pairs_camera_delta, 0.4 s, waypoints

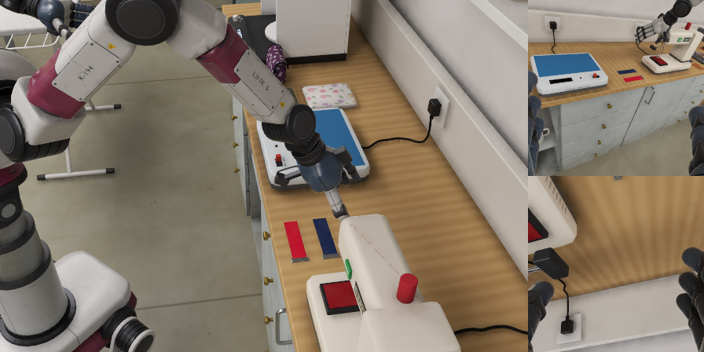R 165 51 1097, 52 61 59, 0 -70 72, 111, tips 0 -65 144, 23 64 146, 0 64 147, -23 64 147. L -412 -350 1347, 89 43 -16, -37 47 -80, 126, tips 0 76 145, 23 -74 147, 0 -74 147, -23 -74 147. Camera 920, -1 -78 -63

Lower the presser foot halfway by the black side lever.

R: position x=-68 y=-35 z=-17 grip=+1 thumb thumb_x=+0 thumb_y=-1 thumb_z=+0 index index_x=+0 index_y=+0 index_z=+1 middle middle_x=+0 middle_y=+0 middle_z=+0 ring ring_x=+0 ring_y=+0 ring_z=+0 | L: position x=+0 y=+0 z=+0
